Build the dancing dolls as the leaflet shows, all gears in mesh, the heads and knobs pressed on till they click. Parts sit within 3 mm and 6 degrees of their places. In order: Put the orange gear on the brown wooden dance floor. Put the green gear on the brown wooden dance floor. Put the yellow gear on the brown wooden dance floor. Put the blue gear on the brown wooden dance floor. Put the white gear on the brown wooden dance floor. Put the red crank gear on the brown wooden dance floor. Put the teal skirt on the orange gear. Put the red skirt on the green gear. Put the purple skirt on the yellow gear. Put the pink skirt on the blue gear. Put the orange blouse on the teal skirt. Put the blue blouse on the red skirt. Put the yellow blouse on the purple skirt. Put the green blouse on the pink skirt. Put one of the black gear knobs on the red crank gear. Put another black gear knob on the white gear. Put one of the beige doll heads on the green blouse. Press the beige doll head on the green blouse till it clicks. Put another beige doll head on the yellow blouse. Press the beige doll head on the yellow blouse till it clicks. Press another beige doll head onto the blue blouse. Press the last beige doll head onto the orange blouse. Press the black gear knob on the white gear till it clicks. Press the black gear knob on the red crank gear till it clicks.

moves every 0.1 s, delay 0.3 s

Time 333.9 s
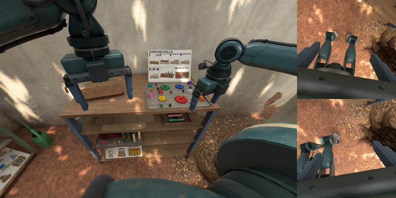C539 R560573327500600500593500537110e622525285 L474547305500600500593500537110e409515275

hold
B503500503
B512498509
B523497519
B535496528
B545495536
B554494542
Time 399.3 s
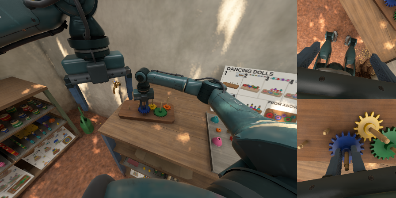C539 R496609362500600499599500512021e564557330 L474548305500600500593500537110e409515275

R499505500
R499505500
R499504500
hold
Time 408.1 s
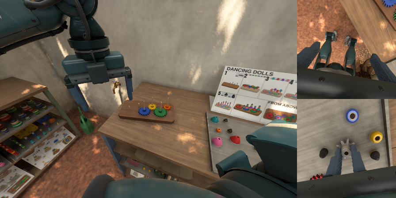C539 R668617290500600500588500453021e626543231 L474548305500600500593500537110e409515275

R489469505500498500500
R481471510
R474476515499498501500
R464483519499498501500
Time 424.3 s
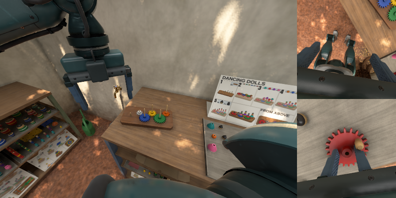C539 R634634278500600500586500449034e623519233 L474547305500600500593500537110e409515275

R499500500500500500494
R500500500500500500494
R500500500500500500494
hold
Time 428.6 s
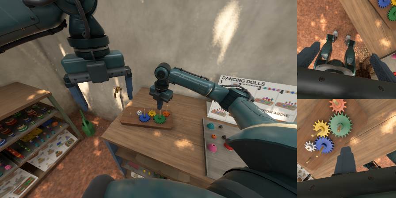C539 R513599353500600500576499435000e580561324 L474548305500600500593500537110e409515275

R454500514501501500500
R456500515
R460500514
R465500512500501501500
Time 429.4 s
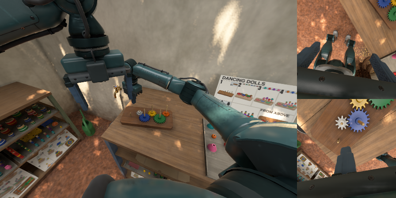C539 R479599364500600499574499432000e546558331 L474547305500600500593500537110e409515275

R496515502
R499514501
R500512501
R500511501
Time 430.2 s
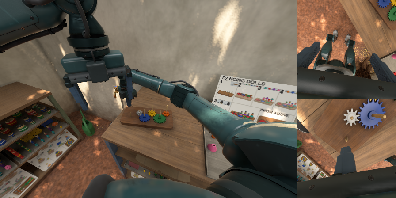C539 R473609367500600499574500432000e537561329 L474547305500600500593500537110e409515275

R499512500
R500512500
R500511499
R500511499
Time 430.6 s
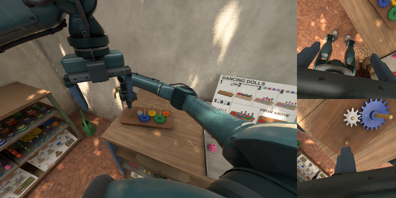C539 R472614367500600499574500433000e536563328 L474547305500600500593500537110e409515275

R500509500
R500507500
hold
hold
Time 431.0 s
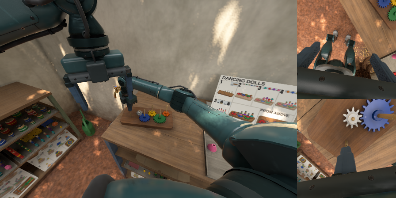C539 R473619367500600499574500433000e536565327 L474547305500600500593500537110e409515275

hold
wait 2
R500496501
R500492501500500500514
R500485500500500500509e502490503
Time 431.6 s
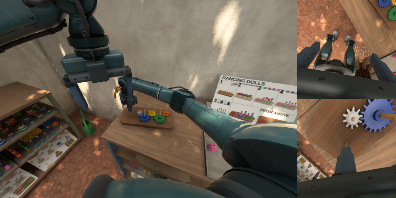C539 R472619367500600499574500433000e536565327 L474547305500600500593500537110e409515275

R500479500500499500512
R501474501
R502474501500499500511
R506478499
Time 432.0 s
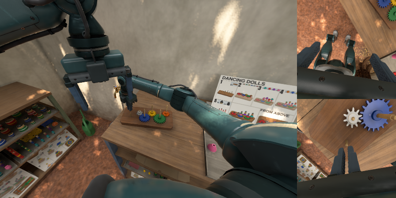C539 R472615367500600500574500433008e537564328 L474548305500600500593500537110e409515275

R512484495
R521492492
R530497491500499500500
R537501490500498500500
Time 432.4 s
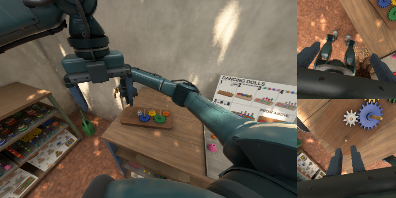C539 R475604366499600500575500434020e540559330 L474548305500600500593500537110e409515275

R542501488499498499504
R546501486499498499500e548503496
R547500484500497500505
R548500483
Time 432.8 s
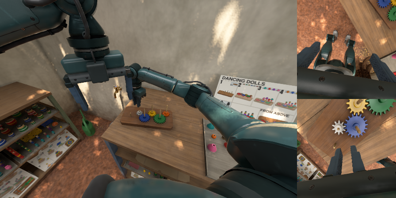C539 R490604362500600500576500435020e557562330 L474548305500600500593500537110e409515275

R548500483499498500500
R548500484499497500500
R549500485499497500503
R549500486499497499500
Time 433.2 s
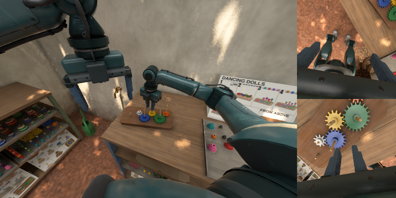C539 R508604355499600501578501437025e573563327 L474548305500600500593500537110e409515275

R549500487499497499500
R548500486500497500500
R547500485500497500500
R547501484499497500500
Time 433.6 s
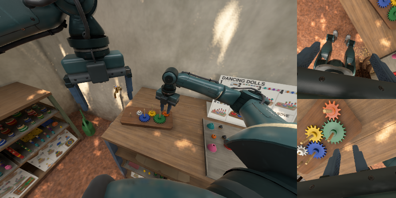C539 R529603349500600500581500441028e593561318 L474548305500600500593500537110e409515275

R546502484499497500504
R547502482500497499500
R548501481500497499500
R548501480499497500500
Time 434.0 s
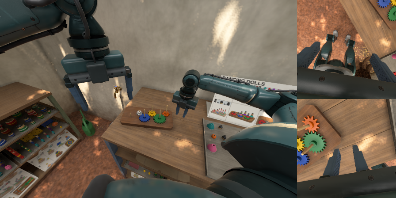C539 R552604341499600500584500445032e615551300 L474548305500600500593500537110e409515275

R548502479499497500500e520467453
R545503478500497500500
R543503477500498500504
R543504473500498500500
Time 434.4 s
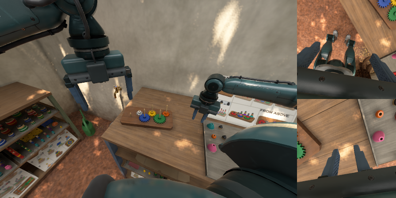C539 R572604332500600500586500449032e625537280 L474548305500600500593500537110e409515275

R541505472500497500497
R539507469500497500500e498477459
R537508467499498500500
R536509466500498500500
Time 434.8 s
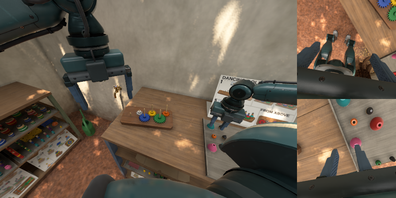C539 R590606320499600500588501453033e627523261 L474547305500600500593500537110e409515275

R535509466500497499500
R534509466e491489467
R534509466499498500500
R534509466
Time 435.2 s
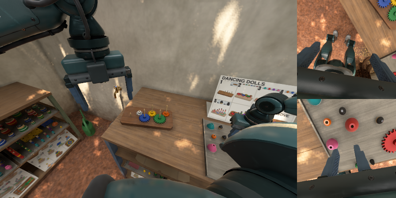C539 R606610306500600500590501456033e624515245 L474548305500600500593500537110e409515275

R534509466500498500500
R534510467e492500475
R532510469500499499500
R527514475
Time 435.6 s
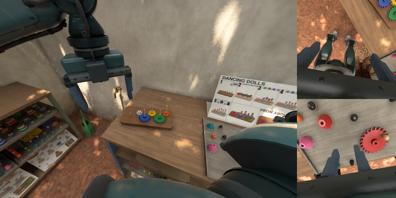C539 R620614291499600500591501459033e620512232 L474547305500600500593500537110e409515275

R521519480e501503499
R512523488e505502512
R507525493
R503522498
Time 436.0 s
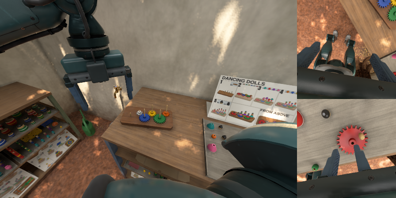C539 R631619281500600500591500459033e618513226 L474548305500600500593500537110e409515275

R500517500
R499515501
R500513501
R500510501
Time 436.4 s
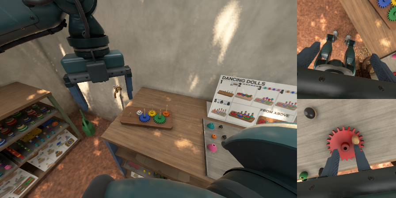C539 R633630278500600500591500460033e621516231 L474547305500600500593500537110e409515275

R501507500
hold
hold
R500500500500500500467
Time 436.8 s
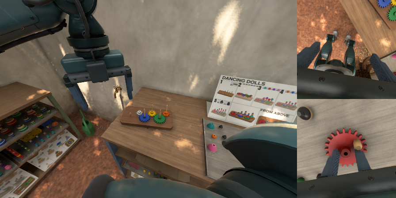C539 R633634278500600500591500459033e623519234 L474547305500600500593500537110e409515275

hold
hold
hold
hold
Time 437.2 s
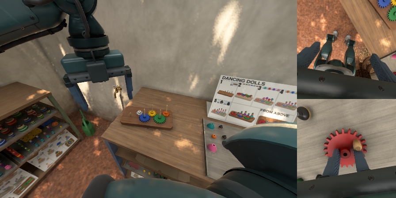C539 R633634278500600500591500459022e623519234 L474547305500600500593500537110e409515275

hold
R500498500
R499496500
R499493500
R498490500
R498487500
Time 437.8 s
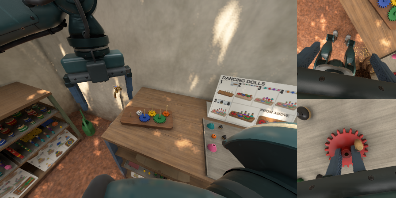C539 R634634278500600500591500459021e623518234 L474547305500600500593500537110e409515275

R499485500
R499485500
R500486500
R501490501
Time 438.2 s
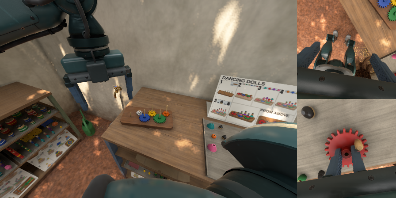C539 R633629278500600500591500459021e621515231 L474547305500600500593500537110e409515275

R501493500
R500495500
R499497500
hold
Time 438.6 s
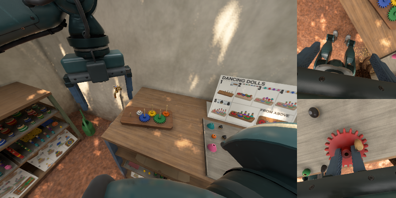C539 R633624278500600500591500459021e619513229 L474547305500600500593500537110e409515275

hold
hold
hold
R499498502
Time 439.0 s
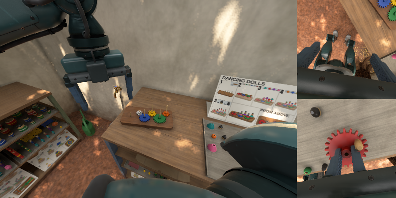C539 R633623278500600500591500459021e619512229 L474547305500600500593500537110e409515275

R496496504
R492494507
R489491511
R484488516500501500500
R480486520
R474484526500501501500e502497510
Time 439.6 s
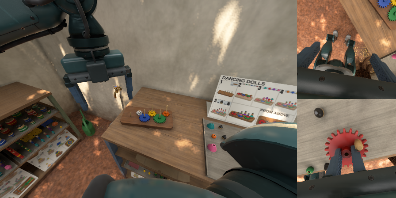C539 R630621280500600500591500459021e619511230 L474547305500600500593500537110e409515275

R470482530500502501500
R467483530500502500500
R464485530500502500500
R464487531500502500500
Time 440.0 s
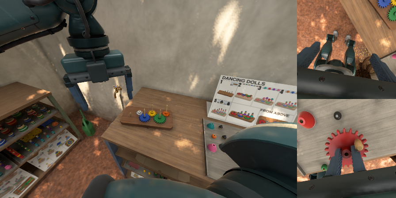C539 R621614290500600500591500458021e619509235 L474547305500600500593500537110e409515275

R463488532500503501500e509511527
R462490532500503501500
R460490533501502500500
R459491532500502500500
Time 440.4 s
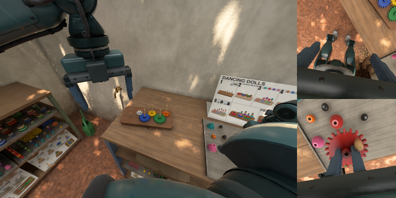C539 R608608302500600500589500455021e621509243 L474547305500600500593500537110e409515275

R459492530500503500500
R459493529500503500500
R459493528501503500500
R457495526501503501500
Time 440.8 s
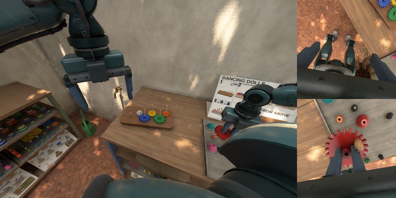C539 R589604318500600499587500451021e626519262 L474547305500600500593500537110e409515275

R455496524500503501500
R455495522500503500500
R454494520500503500500
R452496518500503500500e470545546
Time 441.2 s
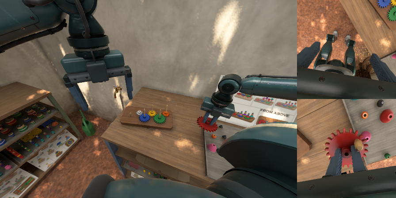C539 R573601328500600500585500448021e626531277 L474547305500600500593500537110e409515275

R451499517501503500500
R452500517501503500500
R454500517500503500500
R453499517500503500500e457515533
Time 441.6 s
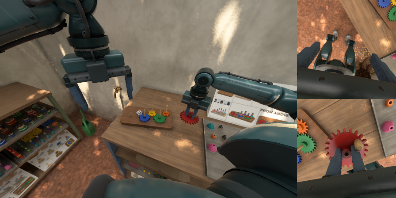C539 R553599337500600499583500444021e616552297 L474547305500600500593500537110e409515275

R451500516500503500500e457504531
R450500516e458496528
R451501516501502501500
R452501516501503501500e456499520
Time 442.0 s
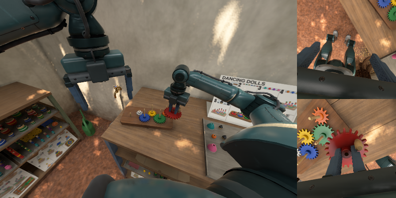C539 R530599346500600499580499440021e594562317 L474547305500600500593500537110e409515275

R451502516500503501500e456492518
R452500516
R453499515501502500500
R456500516501502500500
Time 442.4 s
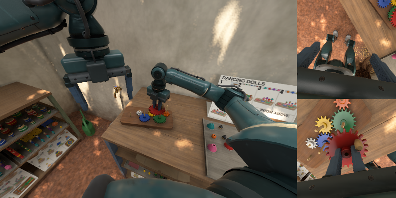C539 R512599352500600499578499437021e579562325 L474547305500600500593500537110e409515275

R459500516501502501500
R463500515
R467500513500501501500
R473501511
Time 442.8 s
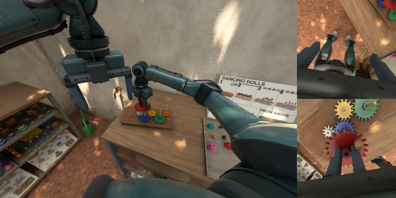C539 R490600360501600499575499434021e555559331 L474548305500600500593500537110e409515275

R478503509
R483508506
R488513503
R494514501
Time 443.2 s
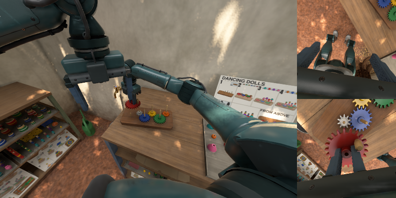C539 R477600366500600499574500433021e540556330 L474548305500600500593500537110e409515275

R499513500
R501513501
R500513501e501502500
R499512500
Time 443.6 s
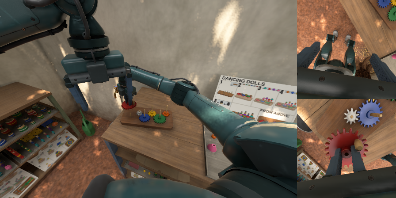C539 R472605367500600500574500433021e537558329 L474548305500600500593500537110e409515275

R500511499
R500511499
R501511499
R500511499
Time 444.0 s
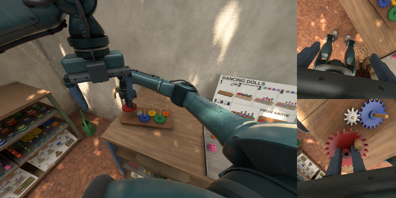C539 R472610367500600500574500433021e537560329 L474548305500600500593500537110e409515275

R500511500
R500511500
R500510500
R500508500
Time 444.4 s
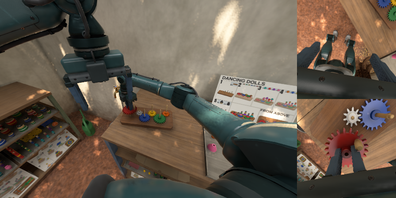C539 R472614367500600500574500433021e537561328 L474547305500600500593500537110e409515275

R500506500
hold
R500501500
hold
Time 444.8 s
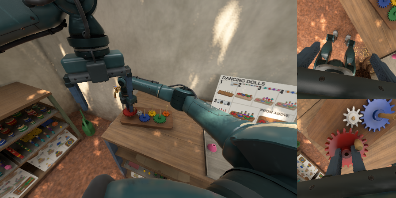C539 R472619367500600500574500433021e537564328 L474548305500600500593500537110e409515275

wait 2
R500501500
R500503500
R500504501
R500504501
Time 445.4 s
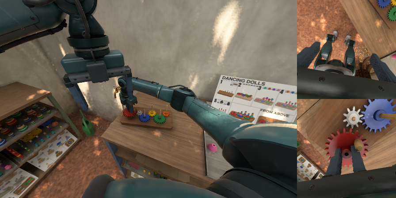C539 R472619367500600500574500433021e537564328 L474548305500600500593500537110e409515275

R500504500
R499504499
R499504499
R499504500
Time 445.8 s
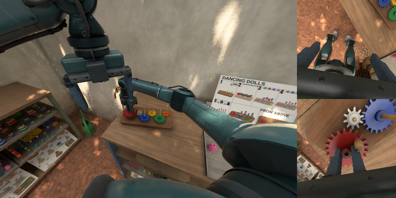C539 R472621367500600500574500433021e536565327 L474548305500600500593500537110e409515275

R500504500
R500504501
R500503501
R499503501
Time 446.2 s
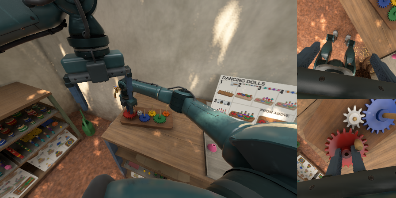C539 R472623367500600499574500433021e536565327 L474548305500600500593500537110e409515275

R499502501
hold
hold
R500501501
